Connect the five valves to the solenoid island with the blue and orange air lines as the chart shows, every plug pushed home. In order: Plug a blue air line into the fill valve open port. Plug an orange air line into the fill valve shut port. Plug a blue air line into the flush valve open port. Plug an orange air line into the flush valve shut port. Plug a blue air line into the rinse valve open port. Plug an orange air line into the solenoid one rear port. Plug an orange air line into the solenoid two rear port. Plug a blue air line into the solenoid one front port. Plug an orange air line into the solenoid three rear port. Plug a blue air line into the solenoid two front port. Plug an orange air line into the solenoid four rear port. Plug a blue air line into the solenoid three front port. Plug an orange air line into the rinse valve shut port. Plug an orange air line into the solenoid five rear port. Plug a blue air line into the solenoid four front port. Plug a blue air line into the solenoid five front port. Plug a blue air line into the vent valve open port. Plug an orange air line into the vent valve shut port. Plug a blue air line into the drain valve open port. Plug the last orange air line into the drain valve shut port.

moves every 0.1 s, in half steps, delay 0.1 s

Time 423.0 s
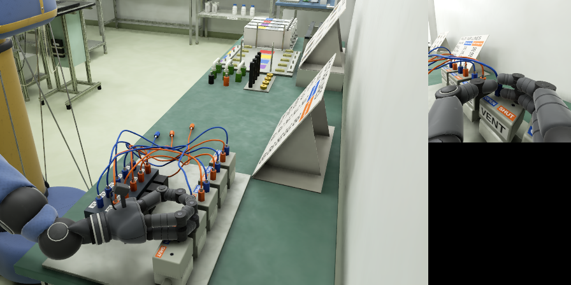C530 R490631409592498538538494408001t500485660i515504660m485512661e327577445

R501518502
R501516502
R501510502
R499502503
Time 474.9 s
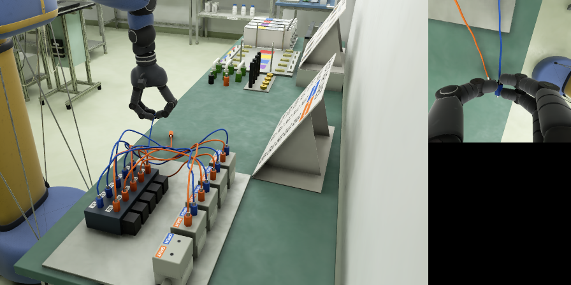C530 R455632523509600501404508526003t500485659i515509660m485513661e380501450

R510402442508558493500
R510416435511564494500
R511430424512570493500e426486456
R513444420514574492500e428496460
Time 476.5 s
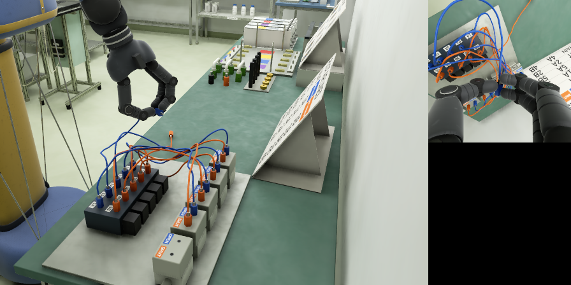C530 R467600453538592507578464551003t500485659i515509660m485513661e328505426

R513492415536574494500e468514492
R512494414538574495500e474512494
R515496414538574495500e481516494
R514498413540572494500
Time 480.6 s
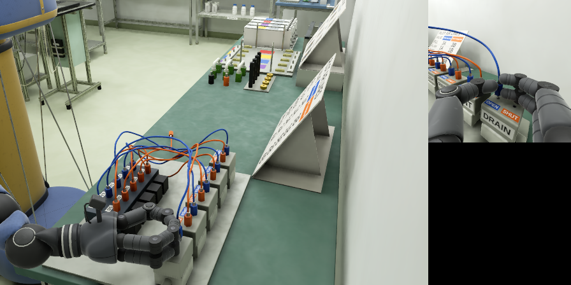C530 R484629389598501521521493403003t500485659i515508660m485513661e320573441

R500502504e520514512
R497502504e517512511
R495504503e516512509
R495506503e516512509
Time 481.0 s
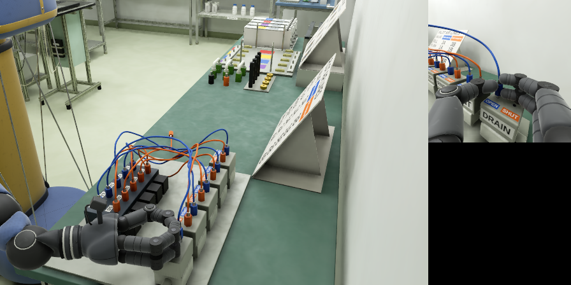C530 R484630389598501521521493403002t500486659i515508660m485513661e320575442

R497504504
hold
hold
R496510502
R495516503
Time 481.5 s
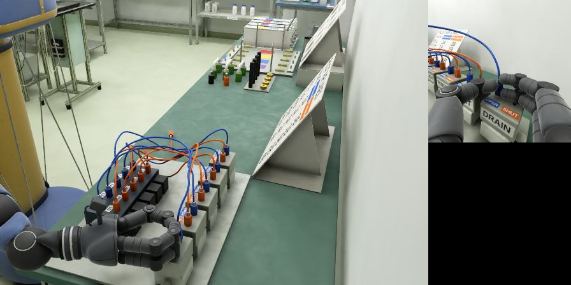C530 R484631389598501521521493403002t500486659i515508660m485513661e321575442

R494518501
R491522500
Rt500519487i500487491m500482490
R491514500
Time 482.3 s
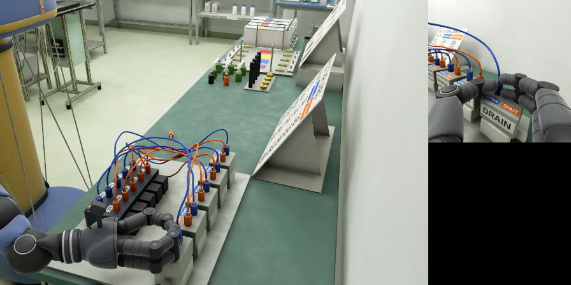C530 R484632389598501521521492403002t500486659i515508660m485513661e321576443

hold
hold
Rt500517489i500489493m500485492
Rt500507493i500499496m500494495
Rt500495498i500510499m500506498
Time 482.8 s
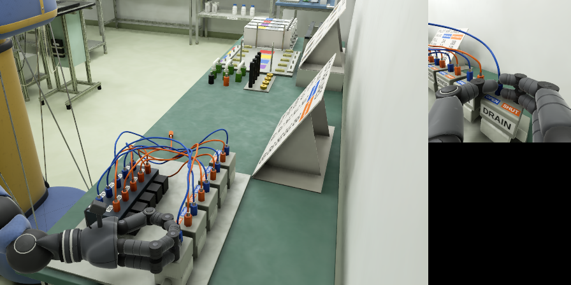C530 R484632389598502521521493403002t500486659i515508660m485513661e321576443

Rt500490501i500513500m500510499
Rt500489502i500514501m500510500
R496496502t500494501i500507501m500509501
Rm500506501
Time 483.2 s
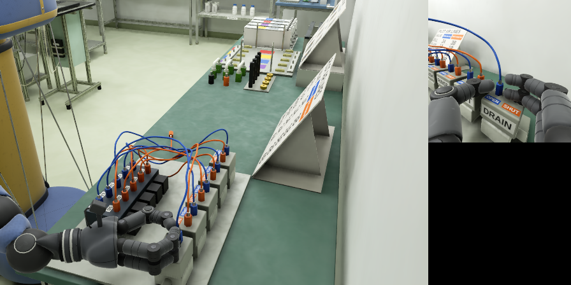C530 R484632389598501521521493403023t500476660i515522660m485521659e320576443

Rm500505501
hold
R497494504m500502500
Rm500500501
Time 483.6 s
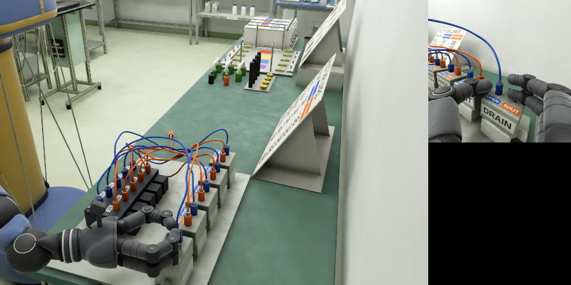C530 R484632389598502521521493403026t500476659i515523660m485526660e320575443

R497494504m500499500
R496494505m500498500
R493492504m500498500
R484490500m500497500
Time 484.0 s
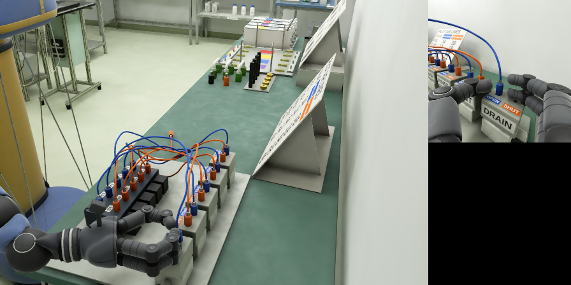C530 R483632389598502521521493403026t500476659i515523660m485525660e319575442

R470488496
R469488497
R482490501
hold
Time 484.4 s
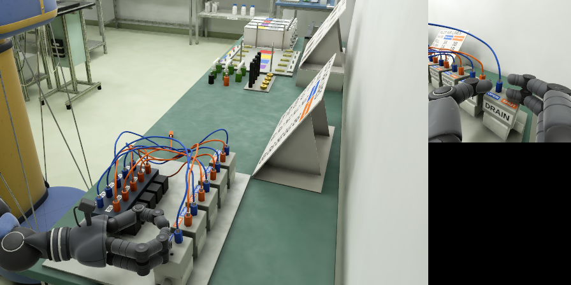C530 R478630388598502521521493403025t500476659i515523660m485523660e314574441

hold
hold
R466482496
R434464492498500501500
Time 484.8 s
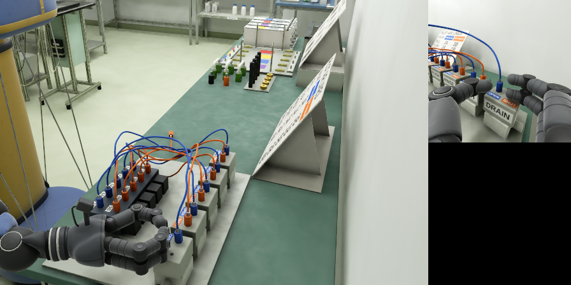C530 R478630388598501521521493403024t500476659i515523660m485522660e311573440

R427432503493498504500
R444406523486498508500
R471396543469496514500
R491402559453494519500
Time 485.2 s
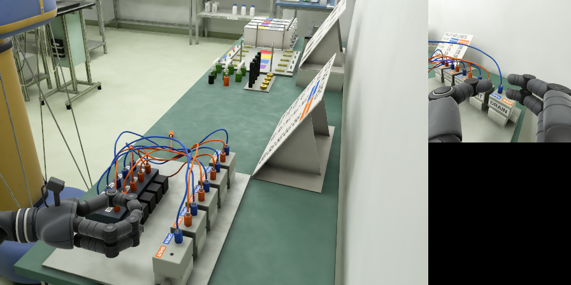C530 R465616390598508521522486403024t500476659i515523660m485522660e292556431

R500420575446490522500
R498444588443486524500
R498460592441480525500
R496470593439476526500
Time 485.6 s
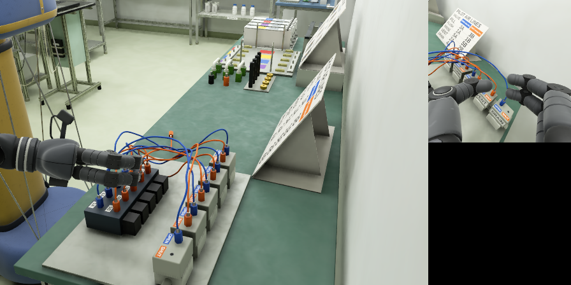C530 R465602406593532520533454418024t500476659i515523660m485522660e285534426

R497478591437472527500
R499484590437468527500
R502488588437462527500
R503492585437456527500e563502498
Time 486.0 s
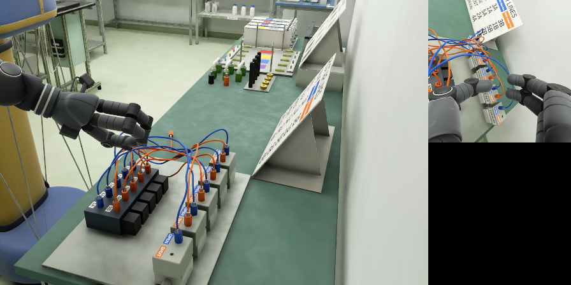C530 R464599425581557517557432454024t500476659i515523660m485522660e288529425

R502492583439450526500e577504499
R504492582442446527500e585506502
R503496580444442526500
R506496581448438526500
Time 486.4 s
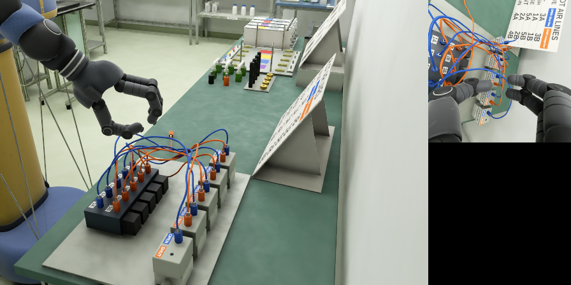C530 R465599441563577514576436511024t500476659i515523660m485522660e304529425

R505496579451434527500
R504498578453432526500
R504498578457428526500
R504500578463428525500
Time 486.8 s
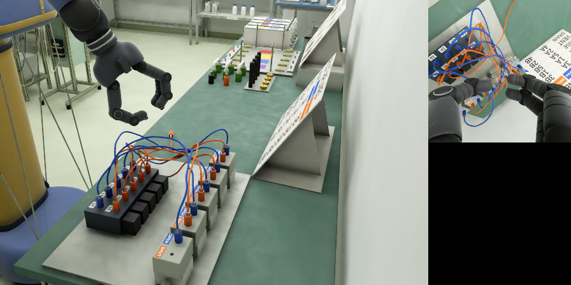C530 R465599457542590509565463566024t500476659i515523660m485522660e326529427

R505500568470436521500e600488525
R504500557478446519500e583484523
R502500554482450517500e576472522
R503502555484448516500e572446520
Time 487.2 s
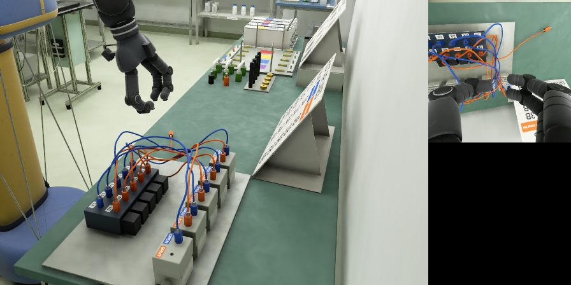C530 R465600470526596506530486594024t500476659i515523660m485522660e343525432

R503502560485444518500e574432523
R500500564485440518500e580432529
R501502572485432519500e586428537
R499508582488422520500
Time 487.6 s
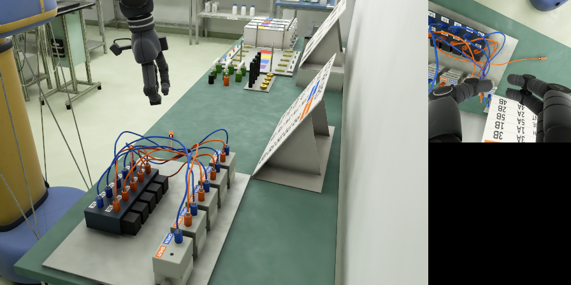C530 R465601482512599503488499599024t500476659i515523660m485522660e359510437

R502508588491418516500
R501512590495418512500
R498518592497420506500
R495526591499422503500
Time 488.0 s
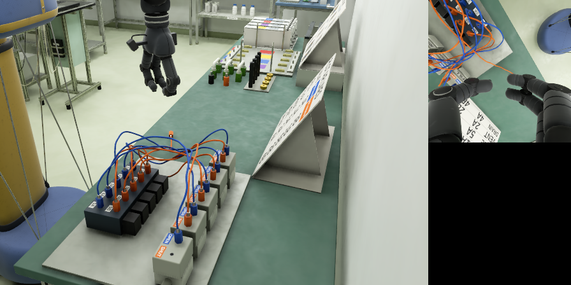C530 R466604500500600500433500574024t500476659i515523660m485522660e375505446

R496538589500424500500
R497548586500426500500
R498564581500430500500
R498578572500436500500
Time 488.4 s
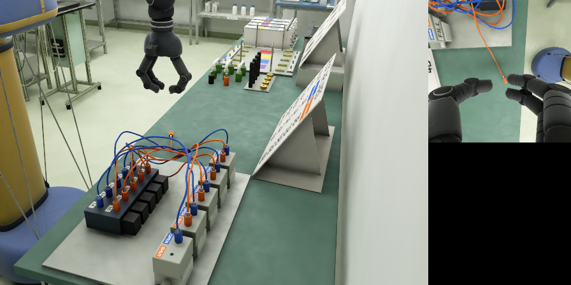C530 R465613518499600500404499527024t500476659i515523660m485522660e385510453

R497588561502450499500
R496590552502466499500
R497582536501484497500
R498570522e544416535
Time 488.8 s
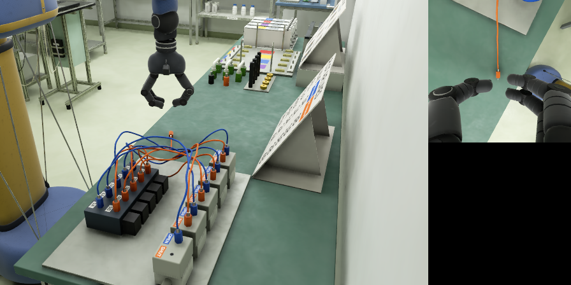C530 R466633531499600500400499494024t500476659i515523660m485522660e391520459

R497550511
R498530501499500498500
R497516499
R499506498
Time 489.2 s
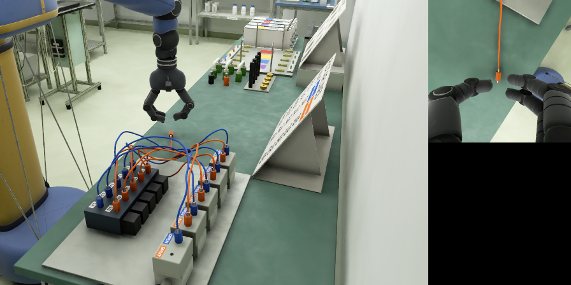C530 R465643532499600500400499493024t500476659i515523660m485522660e397509464

R499502498
hold
R499498503
Re515458515
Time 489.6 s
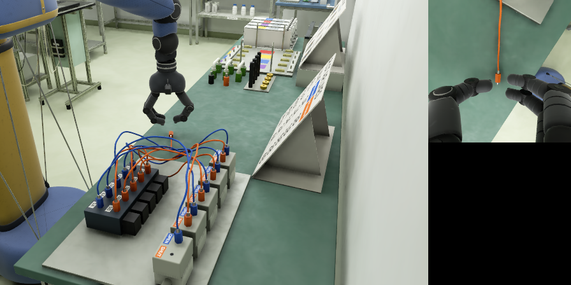C530 R465644532500600500400500493024t500476659i515523660m485522660e396510464

hold
R500494504500500500500
hold
hold
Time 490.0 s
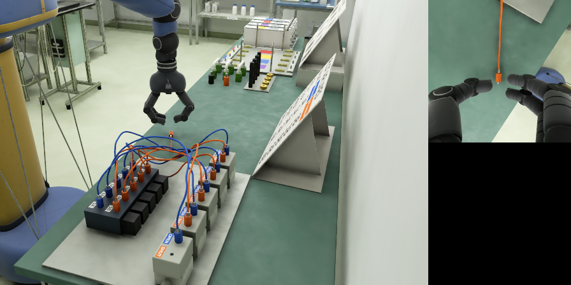C530 R465644532500600500400500493024t500476659i515523660m485522660e398504466

hold
hold
R500518500500498496500t500501499i500499500m500499499
R503538496501496493500t500503498i500498499m500497498
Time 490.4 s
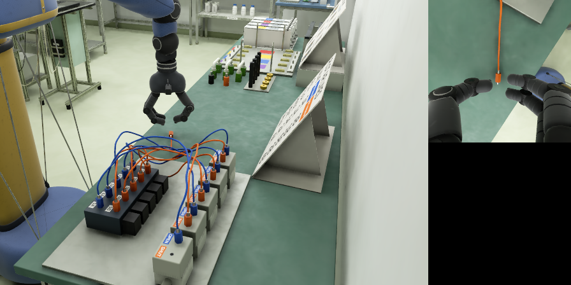C530 R466645532500600500400500493024t500476659i515523660m485522660e398505465

R502546495501496493500t500501500i500499500m500499500
R501540497t500503499i500498499m500497499
R499532503500500496500t500500501i500500501m500501501
R500520504
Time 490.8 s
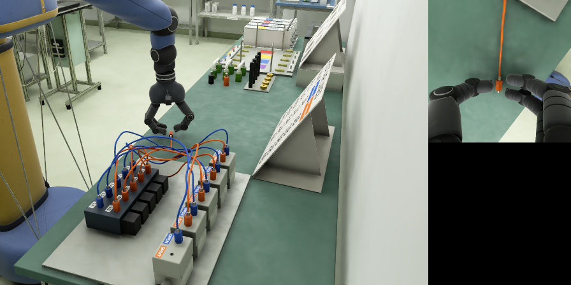C530 R466654531504600501401504491020t500478658i515521659m485520659e398511465

R497510504
R499504503
hold
R498498501
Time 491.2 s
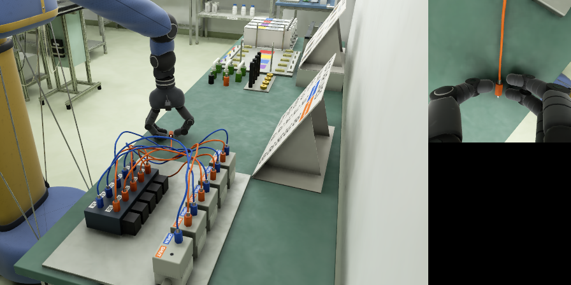C530 R466657531505600501401505491021t500478659i515522660m485521660e398513465

Rt500504500i500495500m500496500
Rt500505500m500495500
Ri500495500m500495500
Rt500503500i500495500m500495500
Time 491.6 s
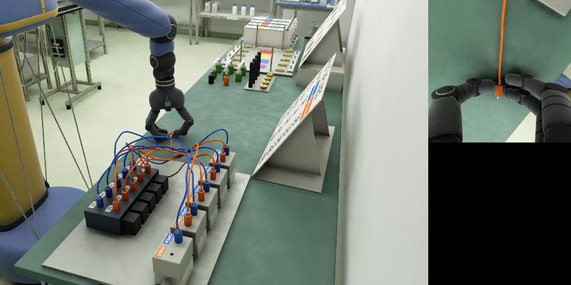C530 R466657531505600501401505491014t500481659i515518660m485518660e397513465

Rt500503500i500495500m500495500
Rt500503500i500495500m500495500
Rt500504500i500494500m500495500
Rt500499500i500494500m500501500
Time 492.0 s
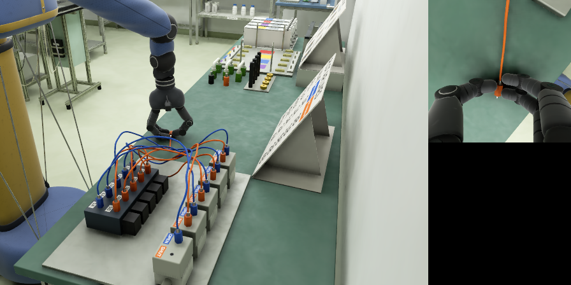C530 R466657531505600501401505491006t500484659i515512660m485513661e397512465

R499498503t500503498i500497498m500496498
Rt500511494i500493495m500490495
Rt500509495i500495496m500492496
R499492503t500509495m500492496
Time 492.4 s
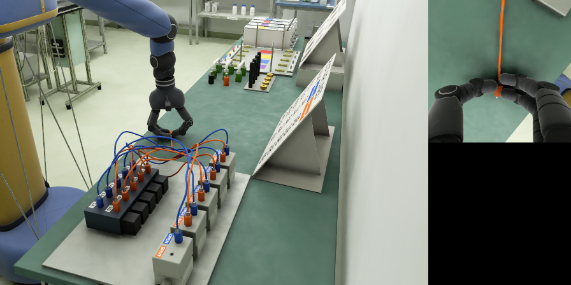C530 R466657531505600501401505491003t500485659i515508660m485513660e397513465

R499484503i500495497m500491496
R497476504t500510494i500494497
R497472504m500490496
R498474501
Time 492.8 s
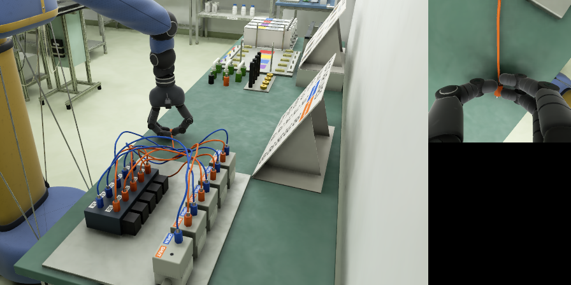C530 R466654531505600501401505491003t500485659i515508660m485513660e397510464

R498480501t500511493i500493496m500489495
R498488501e504492503
Rt500513492i500492495m500488494
R499496503
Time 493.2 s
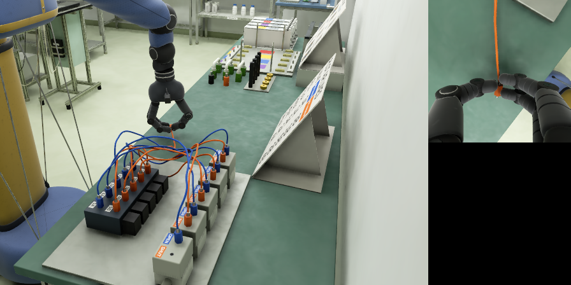C530 R466651531505600500401505491003t500485659i515508660m485513661e397508464

hold
Rt500514492i500491495m500487494
hold
Rt500515490i500491494m500486493
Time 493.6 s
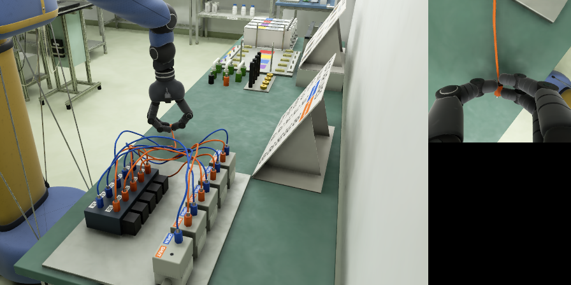C530 R466651531505600501401505491002t500485660i515507660m485513661e397508464

hold
R499504503t500516489i500489493m500485492
R499516503
R498524501
R498524501t500517489i500489493m500484492
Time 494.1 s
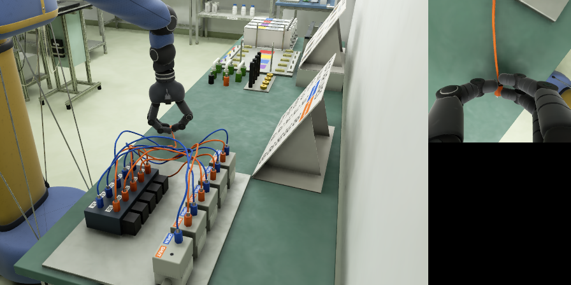C530 R466653531505600501401505491002t500486660i515507660m485513661e397510464

R499516503
R497508504t500518488i500489493m500483491
Rt500516489i500491494m500485492
Rt500506494i500501497m500494495
